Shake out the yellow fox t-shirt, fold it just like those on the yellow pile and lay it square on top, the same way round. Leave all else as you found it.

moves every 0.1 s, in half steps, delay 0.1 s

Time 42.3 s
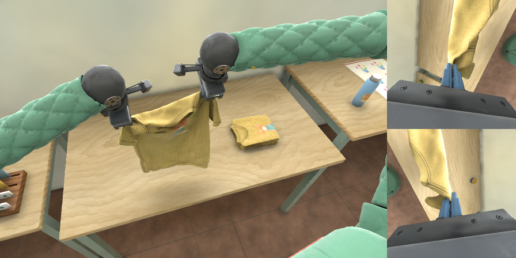C550 R505620386490591541477458588003e639563363 L446631369498592540526539412002e350618282

R504490497 L516534502502506467500
R504490497 L517534504502508467500e483546468
R504492497 L519536503502508467500e486548470
R502492498 L521534503501508465500e488552471
R504492497 L521534503501506465500e490556475
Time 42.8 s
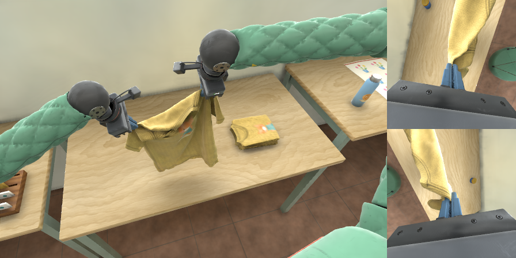C550 R505618386490591541477458588003e639563363 L450642370526588540531532410002e345629273

R504490499 L521532505502506467500e490550475
R504488499 L521530505502508467500
R504492497 L523532505502508467500
R504492497 L523532507502506467500
R504492497 L527532508502506467500
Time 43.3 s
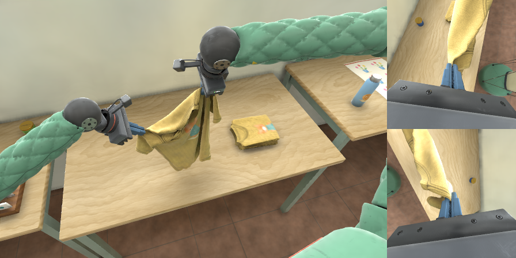C550 R505616386490591541477458588003e639563363 L455651372553576538533522408002e342641266

R504492497 L530534510502508467500
R504492497 L536532511502508467500
R504492497 L540530511504506467500
R504490497 L544530512504506467500
R504490497 L544534512501508465500e514564514
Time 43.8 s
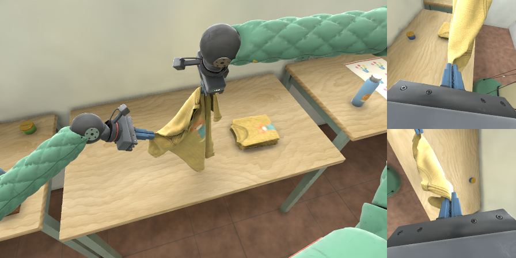C550 R505615385490591541477458588003e639562362 L463660375574557535533514407002e343654264

R502490500 L546532514501508465500e519566522
R502492500 L546530514502506467500e521570521
R504492497 L553532515502506467500
R504492497 L551530515502506469500
R504492499 L542526510500506474500
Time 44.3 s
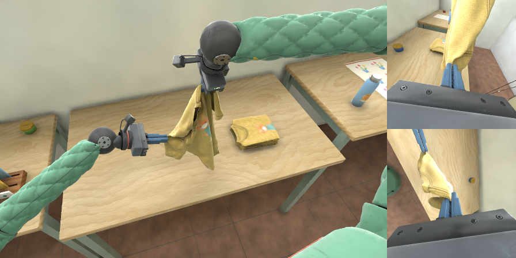C550 R505613385490591541477458588003e639562362 L475669378590533530530505405002e347670267

L529518508501504482528
R502494498 L515506504501502490500
L508500499
L504498497
L502496498502500500529
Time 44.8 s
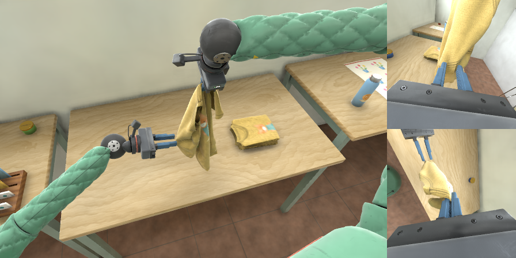C550 R505613386490591541477458588003e639561362 L481674380594519527527501404030e352683270

L500496498
L491496495500500502524
L470498490e491494481
L451498483e487496463
L434502475e485498448
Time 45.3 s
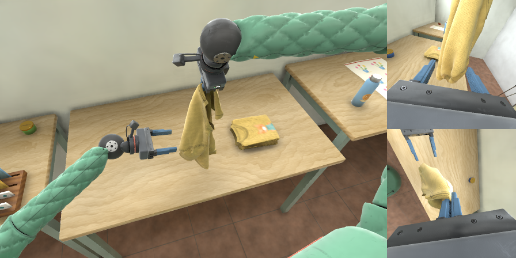C550 R505613386490591541477458588003e639561362 L478674380594520527527502404075e351682267

L427504470e484498440
L429506469e486498441
L437508470e489498447
L451506479e493498463
L464502485e494498475
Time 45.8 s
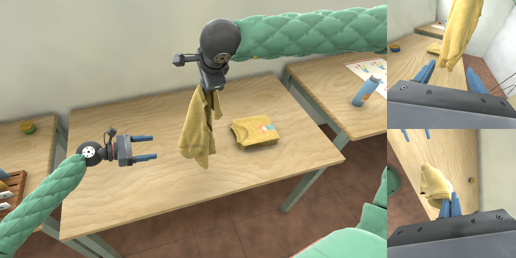C550 R505612385490591541477458588003e639561362 L461676373594520527527501404075e346680251

L481500493e499502490
hold
hold
hold
hold
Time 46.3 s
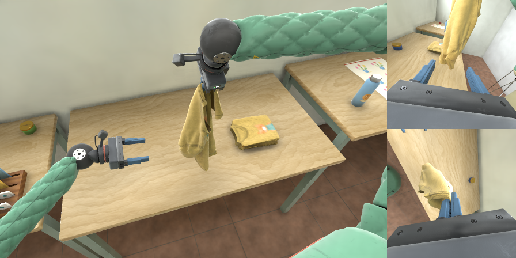C550 R505613386490591541477458588003e639562362 L455676371594520527527501404075e345678247

hold
R504496497
R506496497 L506496499
hold
hold
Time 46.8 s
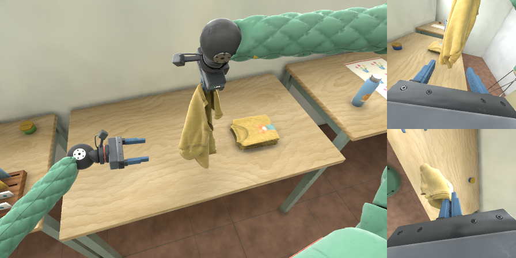C550 R505612385490591541477458588003e639562362 L455676371594520527527501404075e345678247

hold
hold
hold
hold
hold
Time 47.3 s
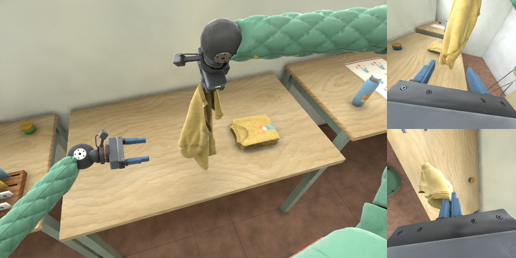C550 R505612385490591541477458588003e639562362 L455676371594520527527501404075e345678247

hold
hold
hold
hold
hold
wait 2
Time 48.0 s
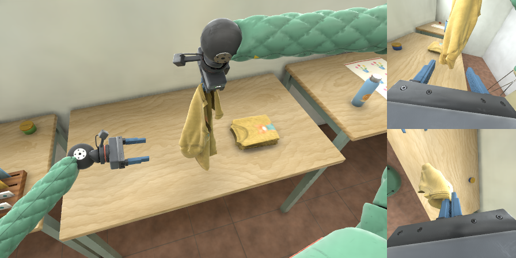C550 R505612385490591541477458588003e639562362 L455676371594520527527501404075e345678247

hold
hold
hold
hold
hold
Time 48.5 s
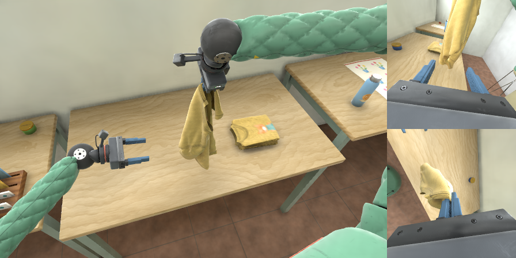C550 R505612385490591541477458588003e639562362 L455676371594520527527501404075e345678247

hold
hold
R499498504500506500500 L504494501500494500500
R494498513500514500500 L505492503500490498500
R487498520500520500500 L507490505502484498500
R481498525500524500500 L507488509502480500500
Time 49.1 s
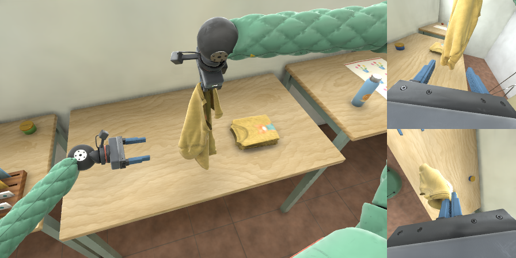C550 R504613387492591541483458589003e637561362 L456675372593519531532501405075e344678246

R480496527500526502500e447484509 L507488509502478500500
R478496527500528502500 L507488509500476500500
R479494525502526500500 L509490507500476498500
R479496525502526500500 L509488509502476500500
R479496525502526500500 L507488509502478500500
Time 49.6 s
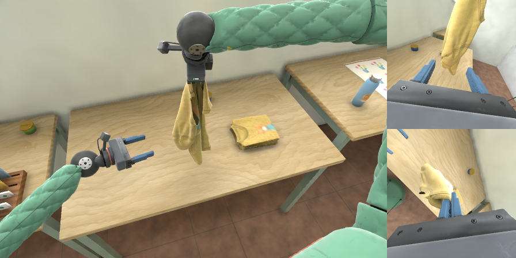C550 R497612395502591542503458591003e626556363 L458674375585518549550501413075e343673243

R480496527500528502500 L508486511500478500500
R479496525500528502500 L507488509500478500500
R481498525500526500500 L507488509500476500500
R483498521500522500500 L507488505502480500500e491460509
R486498518500520500500e452498507 L506488503502484500500e500490512
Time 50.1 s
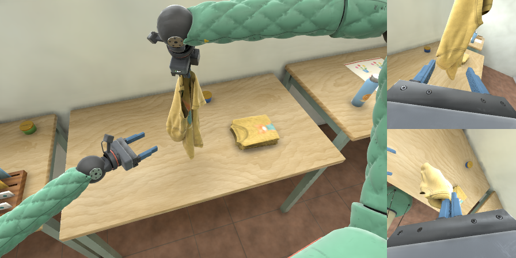C550 R491612403512591540525458587003e614554365 L459671378574517565566502425075e340662244

R488498518502518502500e456498506 L508492503500486500500
R485496520502520500500e452498507 L509490505500484500500
R483496523500522500500 L511492507500480498500
R481498525500524500500 L509490507500478498500
R479498525500526502500 L505488509502476500500
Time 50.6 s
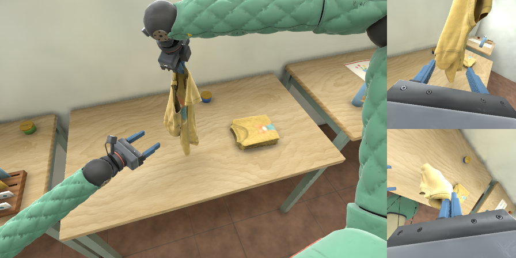C550 R486612409519591537540458581003e605552365 L460669380563516576576501436075e341668245

R481496525502526500500 L505486507502476500500
R481496523502526500500 L505488507502476498500e531582520
R482496519500522500500 L505490505502482498500e529564520
R488496514500518502500 L505492505502486500500
R493496509
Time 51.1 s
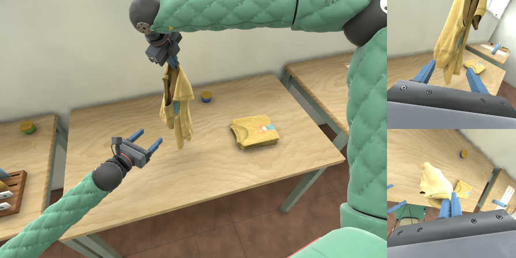C550 R480613416527591532557458571003e593552366 L461667382549515586587501451075e348687248

R500496502 L504496499500496500500
R504496497500500500500
L504496497
hold
hold
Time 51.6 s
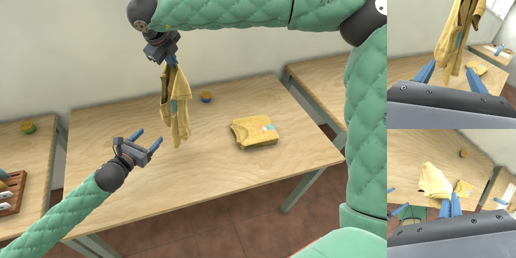C550 R480612416527591532559458569003e591552367 L461667382546515587588501453075e350691249

hold
hold
hold
hold
hold
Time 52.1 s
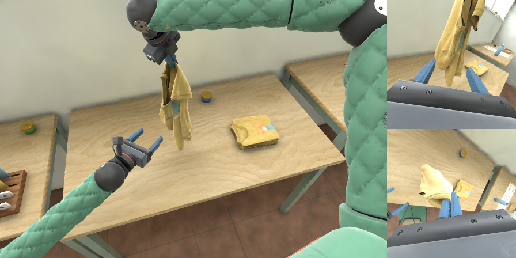C550 R480612416527591532559458569003e591552367 L461667382546515587588501453075e350691249

hold
hold
hold
hold
hold
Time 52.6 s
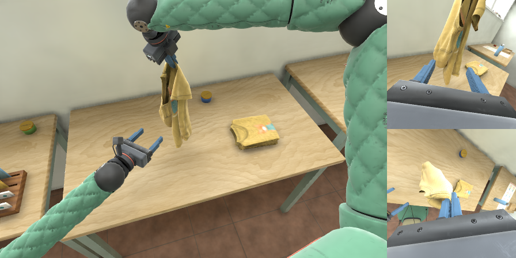C550 R480612416527591532559458569003e591552367 L461667382546515587588501453075e350691249

hold
hold
hold
hold
hold
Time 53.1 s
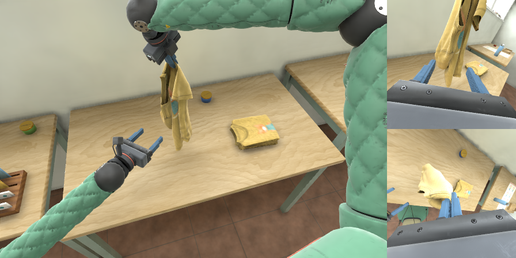C550 R480612416527591532559458569003e591552367 L461667382546515587588501453075e350691249

hold
hold
hold
hold
hold
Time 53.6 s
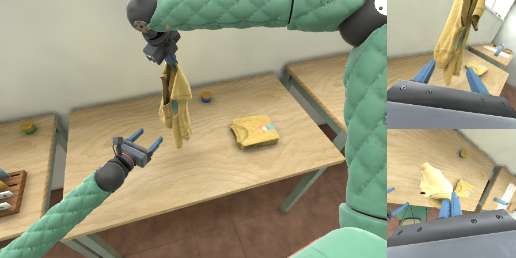C550 R480612416527591532559458569003e591552367 L461667382546515587588501453075e350691249

hold
hold
hold
hold
hold
hold
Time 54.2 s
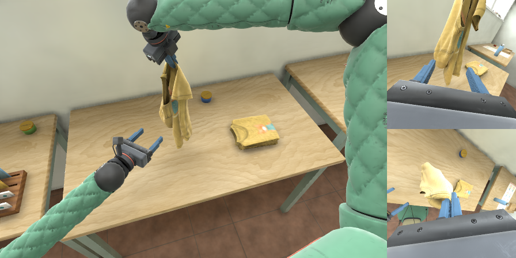C550 R480612416527591532559458569003e591552367 L461667382546515587588501453075e350691249

hold
hold
hold
hold
hold
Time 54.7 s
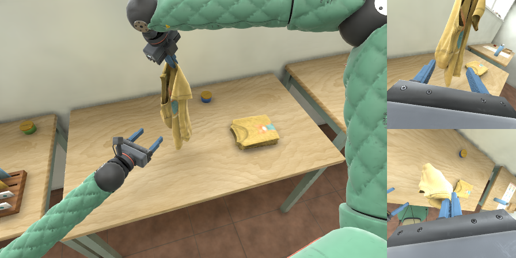C550 R480612416527591532559458569003e591552367 L461667382546515587588501453075e350691249

hold
L510498513502496500496
L516498530502490500488
L522502545502486500500
L524502555504482499489
L529502561506480499500
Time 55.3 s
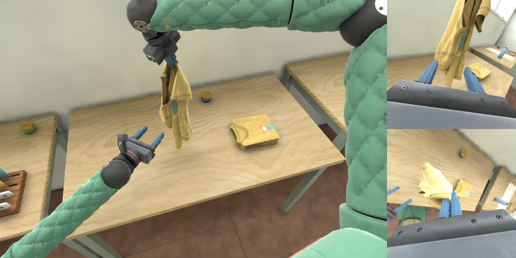C550 R480612416527591532559458569003e591552367 L463667388541514590591501458063e355698257

L529500561506478499500
L525498549504482499500
L517498532502488500500
L508498515
L505498503
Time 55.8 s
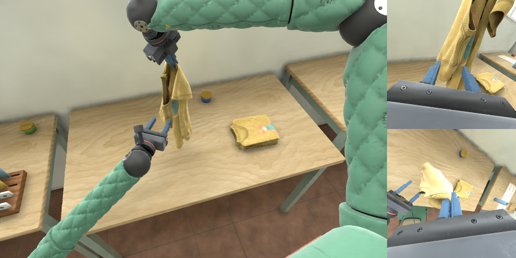C550 R480613416527591532559458569003e591552367 L469668402528510596596502472052e370714273

hold
hold
hold
hold
hold
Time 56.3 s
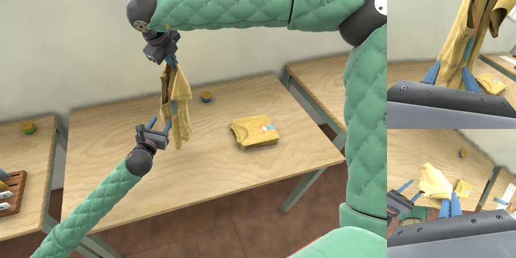C550 R480612416527591532559458569003e591552367 L469668402527510596596502473052e371714274

hold
hold
hold
hold
hold
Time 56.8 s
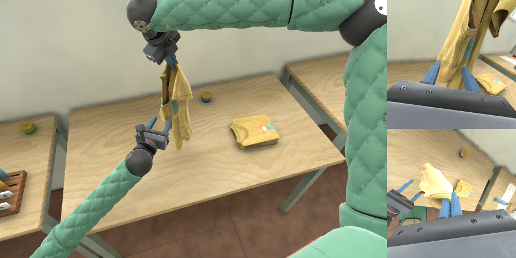C550 R480612416527591532559458569003e591552367 L469668402527510596596502473052e371714273

hold
hold
hold
hold
L509498509
L517502520
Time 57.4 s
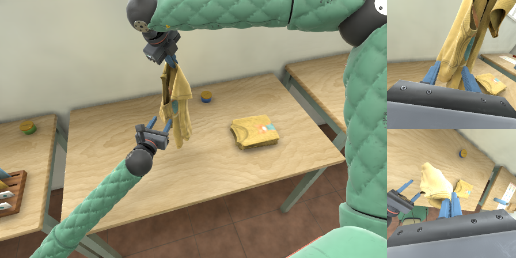C550 R480612416527591532559458569003e591552367 L469668403527510596596502473052e371714273

L519504532
L515504536e519504532
L515500534e516500530
L510500527e513500524
L508498515e510502515
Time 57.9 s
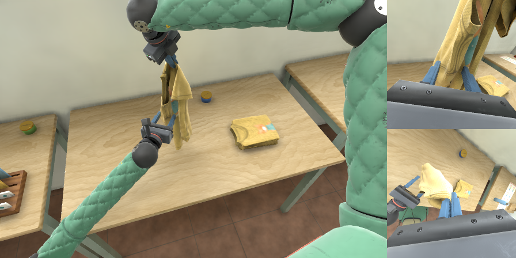C550 R480612416527591532559458569003e591552367 L473669411527510596596502473052e375716280

Le505502507
hold
hold
hold
hold
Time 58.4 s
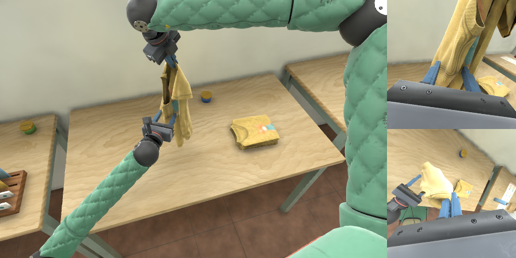C550 R480612416527591532559458569003e591552367 L473670412527510596596502473052e376716282

hold
hold
hold
hold
hold
hold
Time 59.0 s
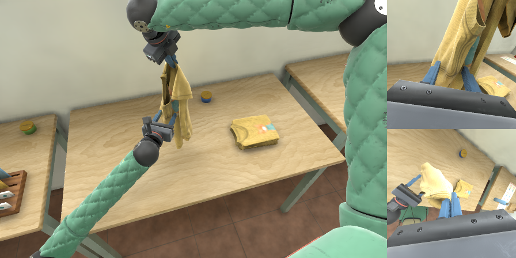C550 R480612416527591532559458569003e591552367 L473670412527510596596502473052e376716282

hold
hold
hold
hold
L506498499500500500490
L508498499500500500480
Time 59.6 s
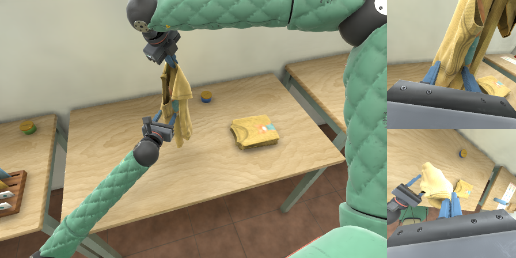C550 R480612416527591532559458569003e591552367 L473670412527510596596502473052e376716282

L508498499
L508496499500500500490
L510496499
L510496499500500500490
L510498497
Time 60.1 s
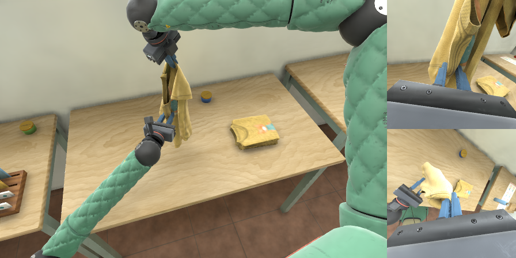C550 R480612416527591532559458569003e591552367 L475670412527510596596501473012e377717283

L510498497500500500494
L510498499500500500494
L508496499
L506496499
hold
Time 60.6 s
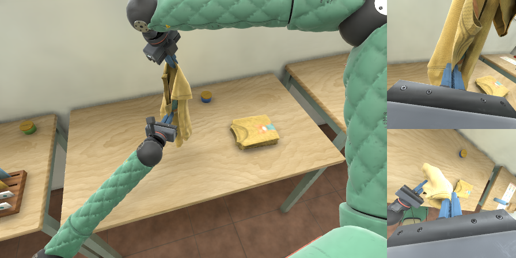C550 R480612416527591532559458569003e591552367 L476670412527510596596501473003e379717284

hold
hold
hold
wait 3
R502496498500496500500 L489494493497502506500
R499494496500492500500 L472488488493504511500
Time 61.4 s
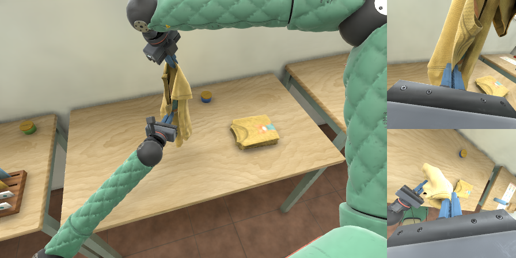C550 R480612416527591532559458569003e591552367 L476670412527510596596501473003e379717284

R499494492500486500500 L451482481488506518500
R497494490500482500500 L440478476485508522500e414392474
R497496490500480500500 L438476474484510527500
R497496492500478500500 L440474476484512527500
R499496492500478502500 L444472477484512527500
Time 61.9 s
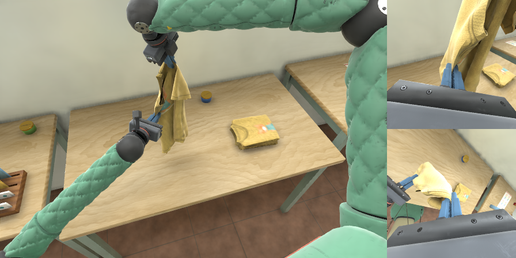C550 R478612415523591535548458577003e592552367 L462666407530526592593516466003e362697278

R499494492500478502500e501510508 L445468479483510525500
R499496492500478500500 L447466479483510525500
R497494494500478500500 L446464477484510527500
R497496492500480500500 L453466480484510527500
R497496494500480500500 L453464484482510527500
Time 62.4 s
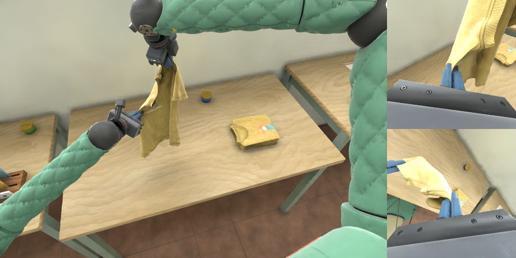C550 R477611413516591539534458584003e596553367 L448659402530543585585529456003e349672271

R497496492500478500500 L460464485481510525500
R497494492500478500500 L464462485483510525500
R499494492500480500500 L466460485484510527500
R499494492500482500500 L468460484484510527500
R499494492500484502500 L468460484483510525500
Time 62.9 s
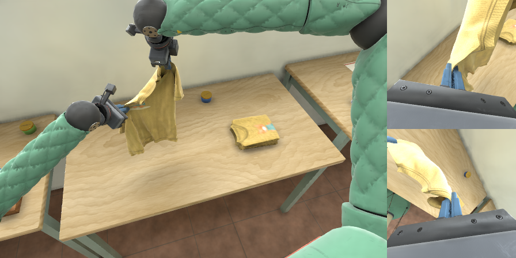C550 R476611411508591541516458589003e599555368 L435649398524563574571540442003e345657270

R499496492500482502500 L468456486483510525500
R499496494500482500500 L468452486484510527500
R497496494500482500500 L470450486484510527500
R497494492500482500500e493510507 L470448484484510527500
R497494492500484500500 L470448484483510525500e508454525
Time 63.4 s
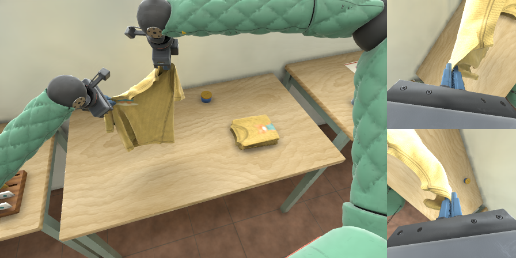C550 R474611410501591542502458591003e602557370 L426638395515577562555545430003e345646273

R499494492500484500500 L472444486483510525500
R499496494500482500500 L476442489484510527500
R501496494500482500500 L481440493484510527500
R499496494500482500500 L483436494484510527500
R499496494500482500500 L483436492484508527500
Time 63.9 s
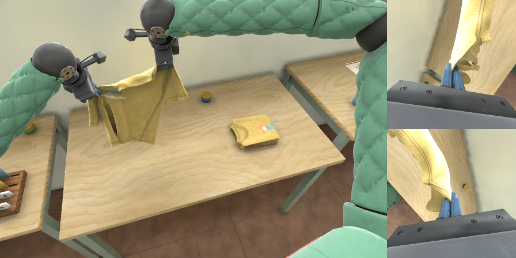C550 R473610408495591542488458590003e604558370 L418624392502587549538545419003e347634280

R499496492500484500500 L484436490485508524500
R499494494500486500500 L491446491487508520500e515450524
R499494494500490500500 L495462493490506516500e512458516
L497478494e507478509
L502490498
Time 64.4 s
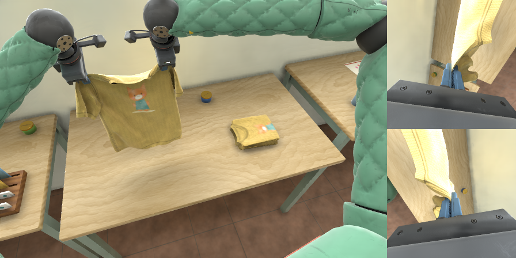C550 R473610407490591541477458588003e606560371 L414611391489591540525541412003e351621286

hold
hold
hold
R505448489 L511448490
R503400479e487472482 L516402482e517454522
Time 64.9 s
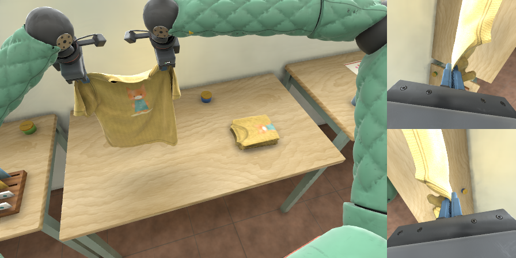C550 R473610407490591540477458588003e606560371 L414611391489591539525541412003e351620286

R508376473e487462476 L516378473e519418503
R509418481e488480488 L509418479e509416481
R491560525e478536531 L496558527e496494484
R473694568e463590568 L488694574e484578504
R473686570e468584561 L486688573
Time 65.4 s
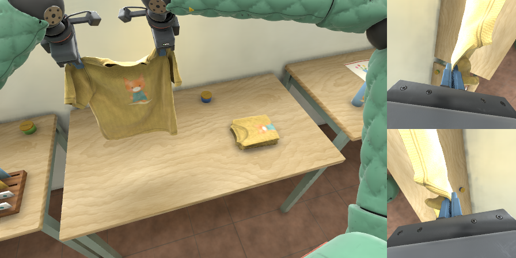C550 R472601406490591541478458588003e605555368 L416602390488591540524542413003e353606284

R490566530e487532522 L494566531
R516384457e508458473 L518380457
R535274406e512422444 L538266408
R535304414e498440456 L537300418
R520442469e480496499 L520436471500500502500
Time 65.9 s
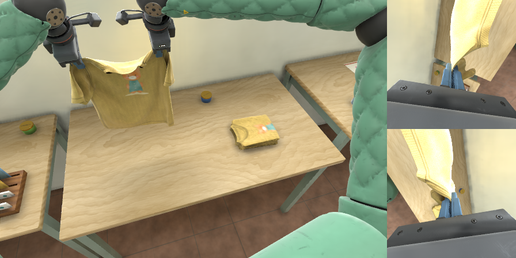C550 R471592404490591541477458588003e606554368 L416592388489591540525542413003e353605284

R488622556e467564551 L485618555
R465738610498500498500e461604580 L460734605
R468702589e474586562 L463700584
R493558521e495526519 L489558520
R526368440e514454470 L519368435
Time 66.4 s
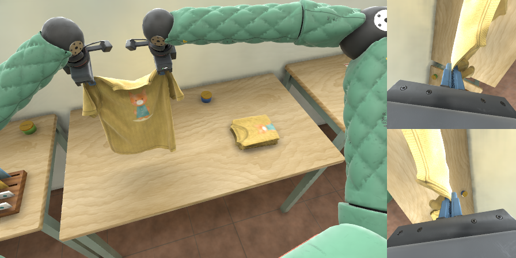C550 R468622417491591540477459588003e602566375 L412622401489592538525540412003e352615285

R548256396e514418441 L539256386
R546298411 L541296401
R526432468 L525430464
R486626560e451566557 L488624560
R454744619e449604582 L454746619
